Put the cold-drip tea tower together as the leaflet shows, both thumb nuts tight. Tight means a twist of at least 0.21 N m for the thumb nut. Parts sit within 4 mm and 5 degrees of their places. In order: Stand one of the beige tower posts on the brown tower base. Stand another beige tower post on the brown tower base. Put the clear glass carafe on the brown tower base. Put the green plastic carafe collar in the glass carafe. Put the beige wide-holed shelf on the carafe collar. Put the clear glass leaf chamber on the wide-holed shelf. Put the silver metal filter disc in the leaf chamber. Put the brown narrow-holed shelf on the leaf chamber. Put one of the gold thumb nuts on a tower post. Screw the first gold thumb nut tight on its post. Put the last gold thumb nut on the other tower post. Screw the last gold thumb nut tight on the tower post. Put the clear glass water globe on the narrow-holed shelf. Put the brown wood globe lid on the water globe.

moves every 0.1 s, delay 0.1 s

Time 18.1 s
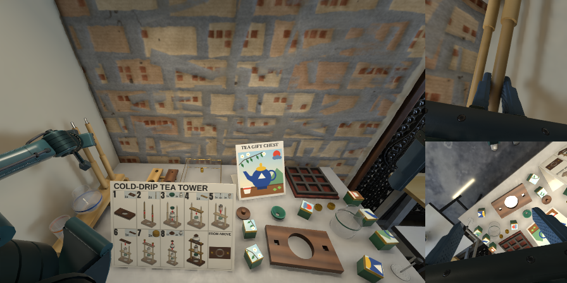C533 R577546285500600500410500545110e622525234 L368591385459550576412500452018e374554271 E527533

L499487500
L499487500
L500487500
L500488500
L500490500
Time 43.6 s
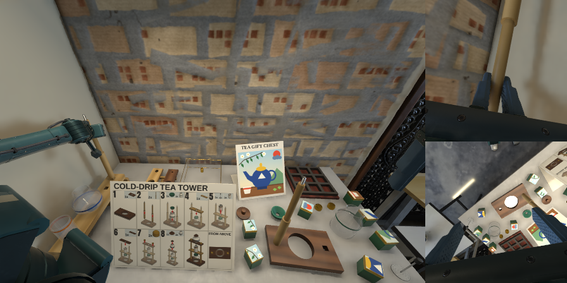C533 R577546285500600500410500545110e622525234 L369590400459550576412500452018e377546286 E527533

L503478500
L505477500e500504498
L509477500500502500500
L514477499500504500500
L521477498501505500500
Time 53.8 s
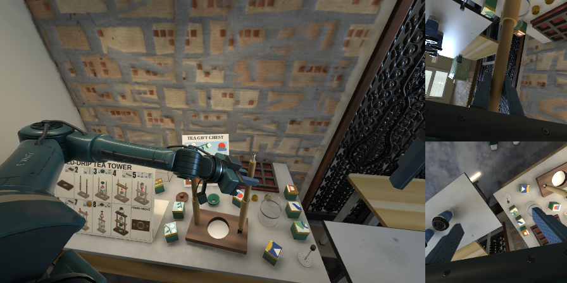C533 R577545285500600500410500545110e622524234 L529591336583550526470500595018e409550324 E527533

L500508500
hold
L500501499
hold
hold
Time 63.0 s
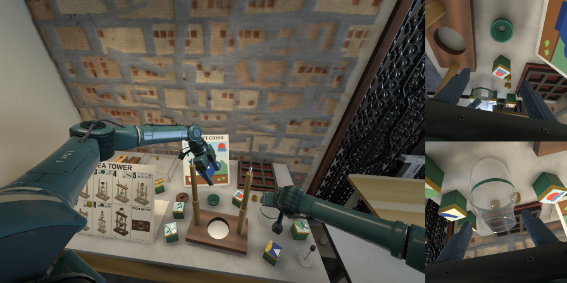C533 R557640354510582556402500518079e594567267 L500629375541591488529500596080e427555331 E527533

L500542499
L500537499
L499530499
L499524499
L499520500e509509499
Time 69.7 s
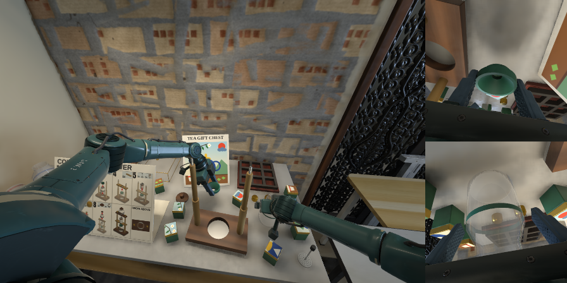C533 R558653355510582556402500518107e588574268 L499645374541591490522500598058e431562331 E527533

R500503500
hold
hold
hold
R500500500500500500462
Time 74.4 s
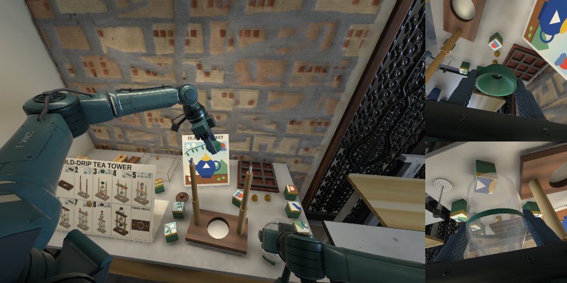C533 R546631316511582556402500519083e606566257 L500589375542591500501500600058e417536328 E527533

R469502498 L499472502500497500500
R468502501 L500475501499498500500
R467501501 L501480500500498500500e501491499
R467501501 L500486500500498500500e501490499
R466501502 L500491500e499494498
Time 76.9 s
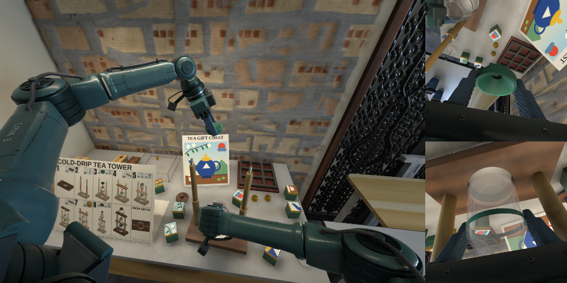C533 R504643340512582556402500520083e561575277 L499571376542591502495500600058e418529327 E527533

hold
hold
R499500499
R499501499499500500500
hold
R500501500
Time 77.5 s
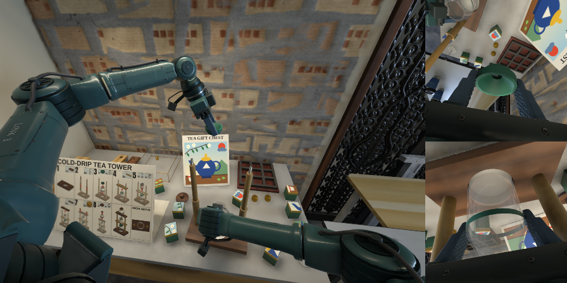C533 R503644340512582556402501520083e560575277 L499570376542591502495500600058e418529327 E527533

R500502500
R500504500
R500504500
R500504500
R500504500
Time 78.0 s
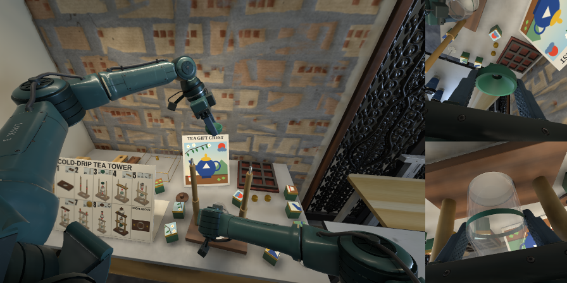C533 R503646340512582555402501520083e560576276 L499571376542591502495500600058e418529327 E527533

R500504499
hold
hold
hold
R499502498
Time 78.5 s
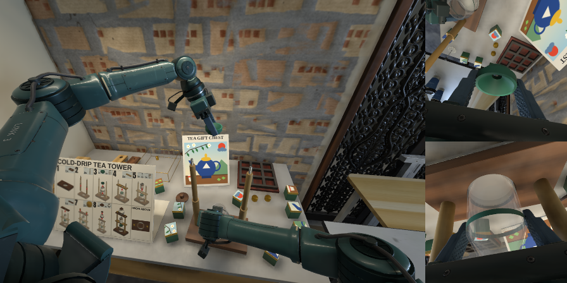C533 R503648340512582556402501520083e559577276 L500571376542591502495500600058e418529327 E527533

R499504498
R499505498
R499505498
R499505498
R499505498
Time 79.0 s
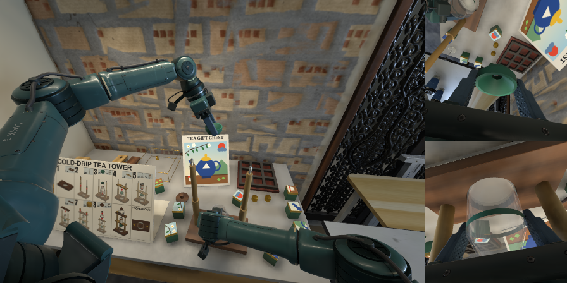C533 R503650340512582556402501520083e558578276 L499571376542591502495500600058e418529327 E527533

R499504498
hold
R500502498
R500502498
hold
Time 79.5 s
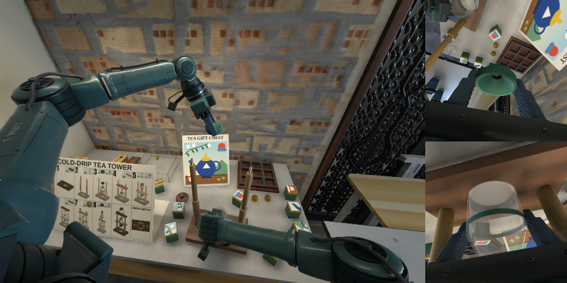C533 R503651340512582556402501520083e558578275 L499571376542591502495500600058e418529327 E527533

hold
R500501498
hold
R500501498
hold
hold
R500501498498500500515
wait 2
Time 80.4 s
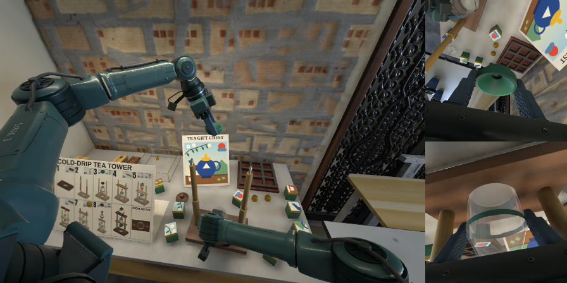C533 R503652340512582556402500520086e558579275 L500571376542591502495500600058e418529327 E527533

R500500500
hold
hold
R500498499
R499495497
R499490493501500500500e506500500
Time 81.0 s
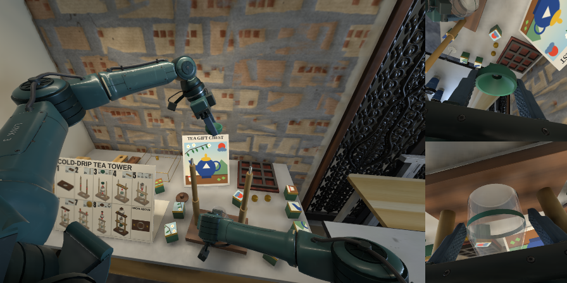C533 R503652339512583555402501520098e558579275 L499570376542591502495500600058e418529327 E527533

R498486490
R497480488
R496475485 L500499500
R500472480501500500500
R505470476
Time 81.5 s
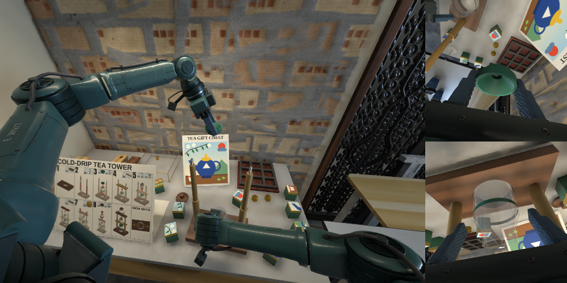C533 R502642333511582556402500519098e563576276 L499570376542591502495500600058e418529327 E527533

R512472474500497500500
R519476472498494500500
R524480471498494500500e537489492
R526481472498494500500e537490489
R528483473498494500500
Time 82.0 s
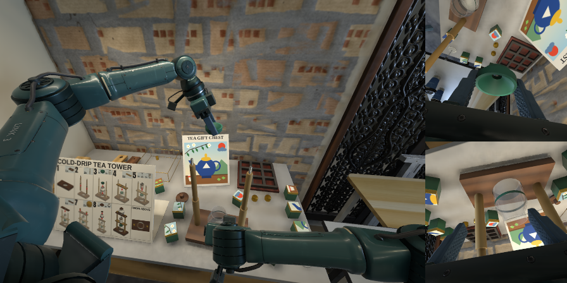C533 R511627317506583556401500511098e578568275 L499570376542591502495500600058e418529327 E527533

R530484474498494500500
R533486476498493500500
R535487478498492499500
R536490480498492499500
R537492482498493500500
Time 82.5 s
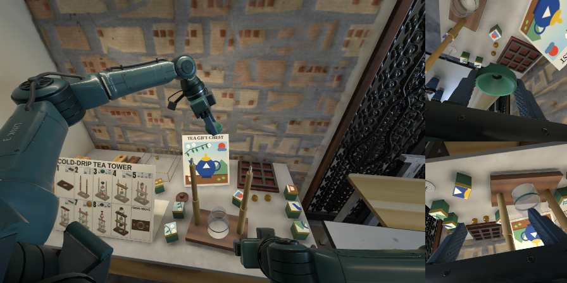C533 R527619305500584554400500499098e600560265 L500570376542591502495500600058e418529327 E527533

R538493482498493500500
R539494481498492499500
R539493482499492499500
R539493482499492500500
R539493483498492500500
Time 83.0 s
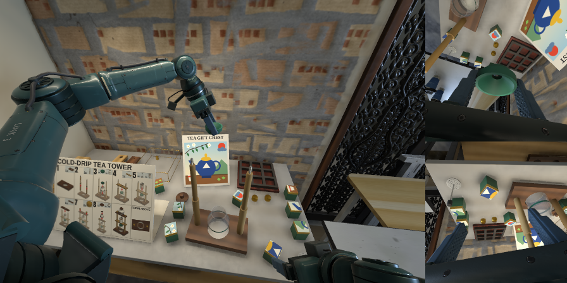C533 R548614295493586551401501484098e621550242 L500570376542591502495500600058e418529327 E527533

R539494483498492499500
R538493483498492499500
R537493483498493500500
R532493484498494500500
R527494486499494499500
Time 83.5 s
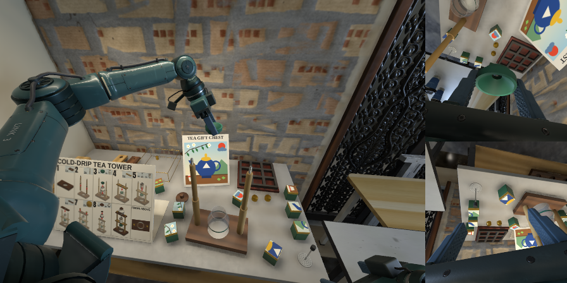C533 R571610284485587546405500469098e630542209 L500570376542591502495500600058e418529328 E527533

R522495489499495499500
R517497492499496500500
R512498495
R508499497499499499500
hold
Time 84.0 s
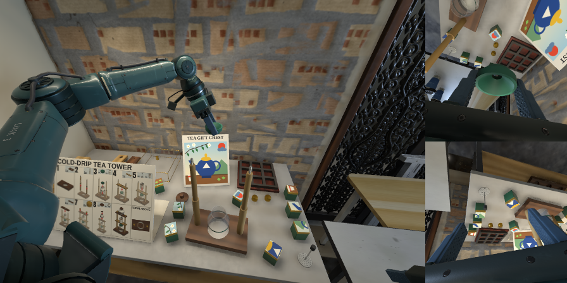C533 R581608280482588544408500462098e628541193 L499570376542591502495500600058e418529328 E527533

hold
hold
L501500499500499500500
L501500497500497500500
L501501495500495500500
L501501493500493500500
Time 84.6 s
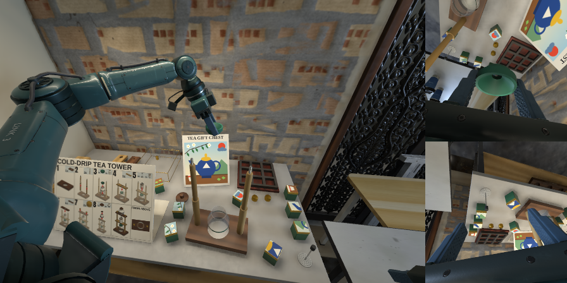C533 R581608279482588543408501461098e628541193 L500570375542591503492500600058e418529327 E527533

L502501491500491500500
L503501489500489500500
L503501485500487500500
L502501483500485500500
L502501482500484500500
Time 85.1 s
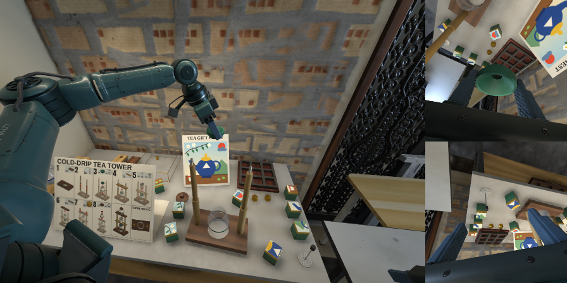C533 R581608279482588543408501461098e628541193 L501571371541591510476500597058e414528325 E527533

L503502482500484499500
L503502482500484500500
L502501482499484500500
L502501482499484500500e499492498
L502501483500484500500
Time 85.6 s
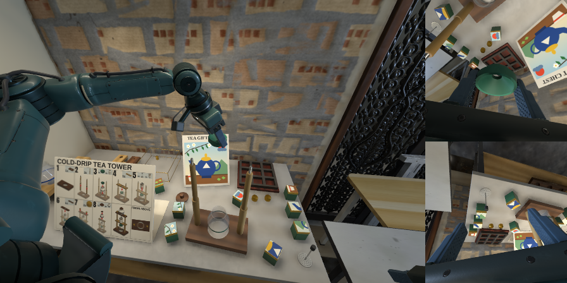C533 R581608279482588543408501461098e628541193 L502572360536590523445500584058e411527323 E527533

L503502483500484500500
L503503483500483500500
L502504484500483500500
L501506486500484500500
L502507488500484500500
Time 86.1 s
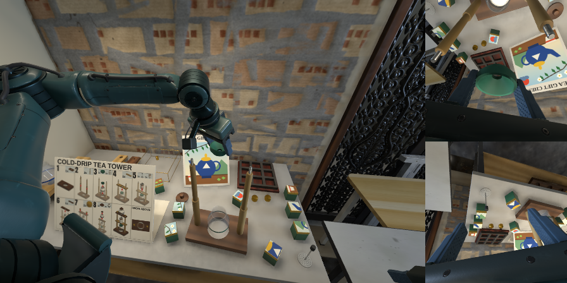C533 R581608279482588543408501461098e628541193 L504573350527590534422500562058e414523324 E527533

L501510488499484500500
L501520486499485500500e514497505
L501529485500485500500
L500533488500487500500
L499536492500488500500
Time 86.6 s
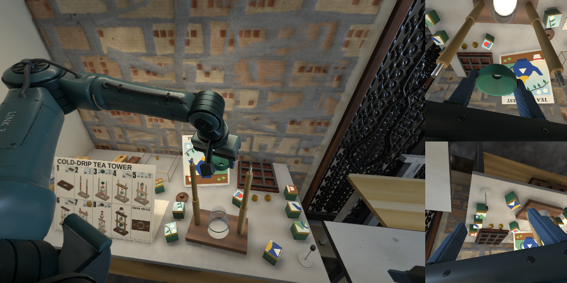C533 R581608279482588543408501461098e628541193 L504582343515590540407500537058e422522327 E527533

L499537495500489500500
L499538496500491499500e515514507
L500538497500495499500
L501537499
L500537499
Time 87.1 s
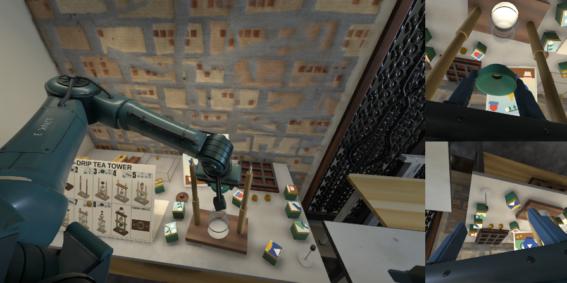C533 R581608279482588543408501461098e628541193 L504603340509590542402500520058e429529332 E527533

L499535500
L500530500e508513503
L501524500
L500519500
L500516500
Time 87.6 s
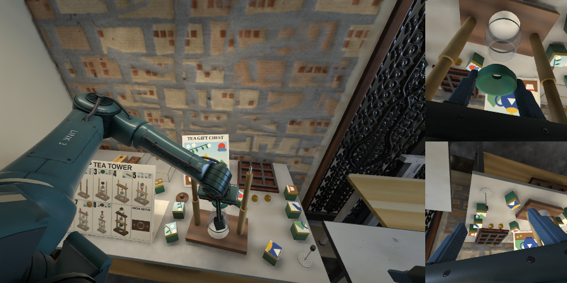C533 R581608279482588543408501461098e628541193 L504621340509590542402500520058e434539334 E527533

R500500500 L500514501
L500513500
L500512500
L500511500
L500509499
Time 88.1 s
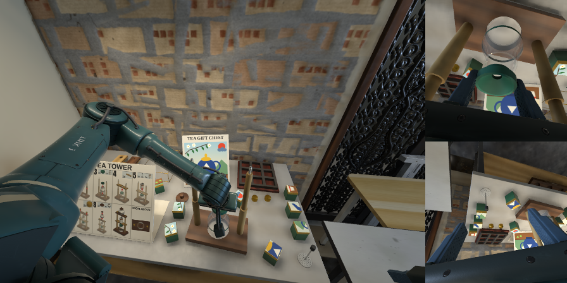C533 R581608279482588543408501461098e628541193 L504628340509590542402500520058e435544334 E527533

L500506499
L500503499
L500501500
hold
hold
L499501500
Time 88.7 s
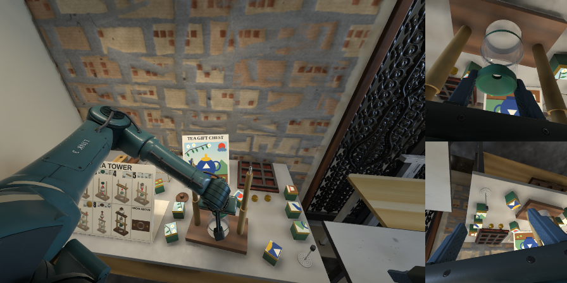C533 R581608279482588543408501461098e628541193 L504632340509590542402500520058e436546334 E527533

L498501501
L498501501
L499502500
L499503500
L500503501
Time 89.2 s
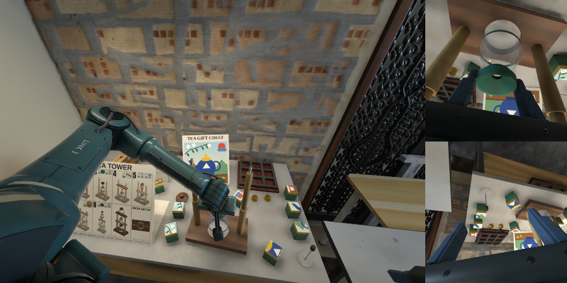C533 R581608279482588543408501461098e628541193 L504633340509590542402500520058e435546334 E527533

L500503501
L500503500
L499503500
L499503500
L500502500
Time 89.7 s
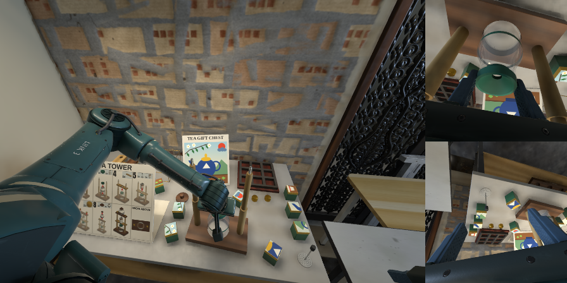C533 R581608279482588543408501461098e628541193 L503634340509590542402500520058e435547334 E527533

hold
hold
hold
L500500499500500500518
hold
L500500500
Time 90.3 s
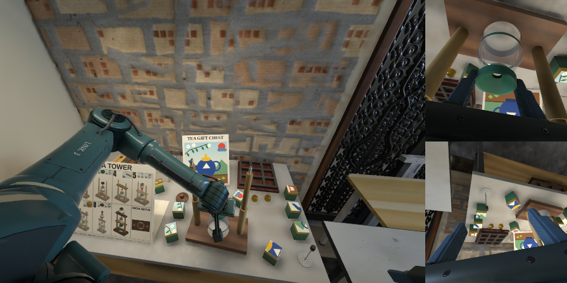C533 R581608279482588543408501461098e628541193 L503635340509590542402500520064e436548334 E527533

Le503498500
hold
hold
hold
hold
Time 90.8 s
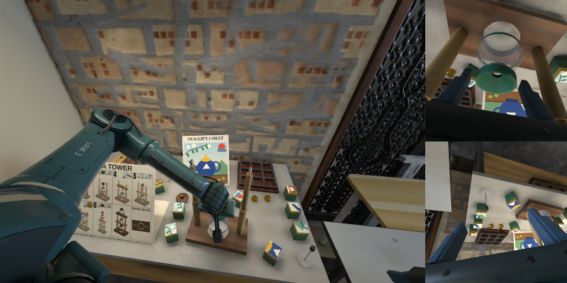C533 R581609279482588543408501461098e628542193 L503636340509590542402500520076e436548334 E527533

L500497499
L499494498
L499489497
L500484495
L499477494
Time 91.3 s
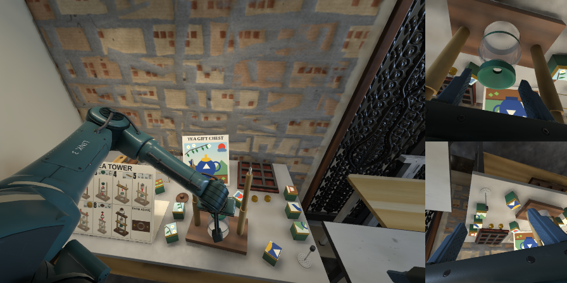C533 R581609279482588543408501461098e628542193 L503632339509590542402500520076e435547334 E527533

L498470494499500501494e495481498
Re500501499 L499465494497500501500e493476498
L499461495495500501488e490476496
L499458497494499501500
L498458498494500502495
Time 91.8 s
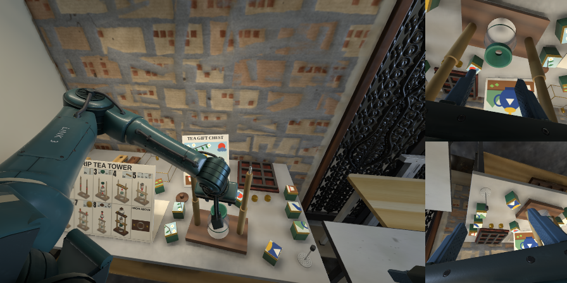C533 R581608279482588543408501461098e628541193 L502613336508592537402501520063e431535333 E527533

L498458498495500502500
L498458498495500501494
L499458498494500501500e493480493
L500457498494500502494e497478493
L500458498495500502500
